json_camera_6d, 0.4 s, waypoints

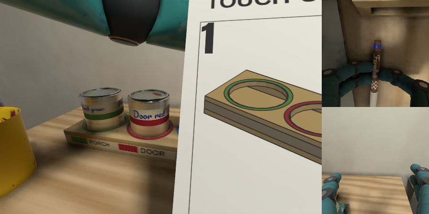R 427 -182 57, 13 -3 99, 99 4 -13, 126, tips 0 -75 146, 12 74 146, -12 74 146. L 247 140 231, 0 93 37, 28 -35 89, 6, tips 0 11 127, 12 -11 129, -12 -11 129. Base. Head 28 22. Camera 214, 0 -93 -37
{"right": {"position": [0.427, -0.182, 0.057], "rotation": [0.034, -0.999, -0.038, 0.991, 0.039, -0.125], "gripper": 0.126, "thumb": [0.000, -0.075, 0.146], "index": [0.012, 0.074, 0.146], "middle": [-0.012, 0.074, 0.146]}, "left": {"position": [0.247, 0.140, 0.231], "rotation": [-0.959, -0.106, 0.262, 0.283, -0.354, 0.891], "gripper": 0.006, "thumb": [0.000, 0.011, 0.127], "index": [0.012, -0.011, 0.129], "middle": [-0.012, -0.011, 0.129]}, "base": [0.000, 0.000, 0.000], "head": [0.490, 0.384]}

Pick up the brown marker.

{"right": {"position": [0.428, -0.183, 0.058], "rotation": [0.034, -0.999, -0.038, 0.991, 0.039, -0.125], "gripper": 0.109, "thumb": [0.000, -0.063, 0.146], "index": [0.012, 0.062, 0.146], "middle": [-0.012, 0.062, 0.146]}, "left": {"position": [0.247, 0.131, 0.227], "rotation": [-0.959, -0.107, 0.261, 0.282, -0.354, 0.892], "gripper": 0.001, "thumb": [0.000, 0.001, 0.121], "index": [0.012, 0.000, 0.124], "middle": [-0.012, -0.001, 0.124]}, "base": [0.000, 0.000, 0.000], "head": [0.486, 0.383]}
